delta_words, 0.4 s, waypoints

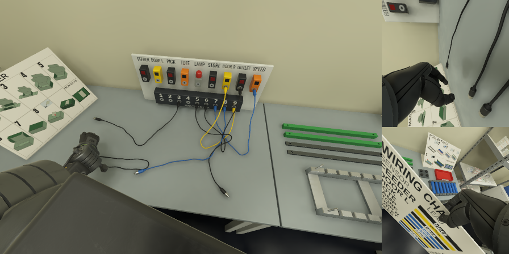R 759 259 -138, -16 98 -10, 80 19 56, 0, tips 12 34 104, 17 43 105, 3 43 104, -11 41 103, -23 41 91. L -433 614 346, -73 66 16, -18 3 -98, 14, tips 13 -20 104, 13 -58 105, 5 -37 62, -8 -34 55, -18 -33 50. Base. Head 23 54. Camera 1532, 0 81 58, 100 0 0

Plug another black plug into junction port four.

R up 1 tipaway 0t502531482i499477486m501495498r501496498l500500500 L left 1 down 16 near 17 ccw 1 close 1t500500500i500501500m500501500r500500499l500500500 B500500500
